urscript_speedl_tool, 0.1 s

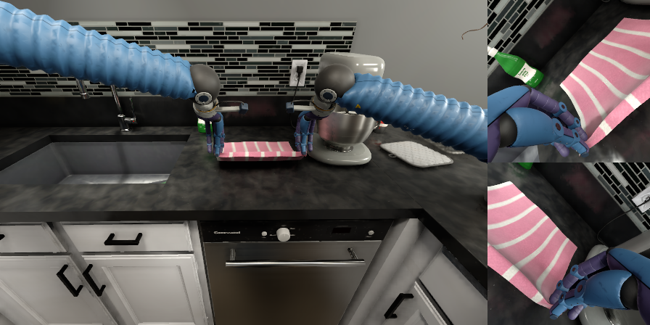R 191 307 594, -1 100 -4, -2 4 100, 0, tips 14 32 144, 24 43 143, 6 44 142, -10 42 138. L -83 308 584, 0 100 -4, 2 -4 -100, 0, tips 15 -31 144, 23 -43 142, 6 -43 142, -10 -42 137. Camera 1312, 0 52 86, 100 0 0

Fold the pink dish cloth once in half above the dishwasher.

speedl(in_tool([0.000, -0.064, -0.219, 0.00, 0.00, 0.00]), a=5) # right
rq_move(255) # right
set_thumb([0.000, 0.000, 0.000]) # right
set_index([0.000, 0.000, 0.000]) # right
set_middle([0.000, 0.000, 0.000]) # right
set_ring([0.000, 0.000, 0.000]) # right
speedl(in_tool([-0.002, 0.065, -0.222, 0.00, 0.00, 0.00]), a=5) # left
rq_move(255) # left
set_thumb([0.000, 0.000, 0.000]) # left
set_index([0.000, 0.000, 0.000]) # left
set_middle([0.000, 0.000, 0.000]) # left
set_ring([0.000, 0.000, 0.000]) # left
